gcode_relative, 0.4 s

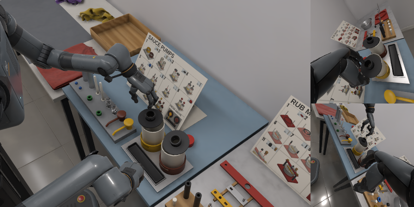R 366 -344 1113, 0 0 -100, 63 78 0, 63, tips 17 7 123, 27 87 125, 6 87 124, -13 40 67. L 529 4 1080, 0 0 -100, -73 69 0, 44, tips 17 -17 123, 26 -79 125, 6 -77 124, -13 -41 62. Base. Camera 295 -784 1967, 23 63 -74, 94 -35 0

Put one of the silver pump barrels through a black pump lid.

T1 G91 G1 X0.0 Y0.0 Z0.0 A0.0 B0.0 C0.0 S63.7
T2 G91 G1 X-29.6 Y73.8 Z2.4 A-0.1 B0.1 C2.3 S60.1
T2 M100 (thumb) -0.1 4.2 0.1
T2 M100 (index) 0.5 -3.9 0.1
T2 M100 (middle) 0.0 -5.0 0.1
T2 M100 (ring) 0.1 1.1 2.6
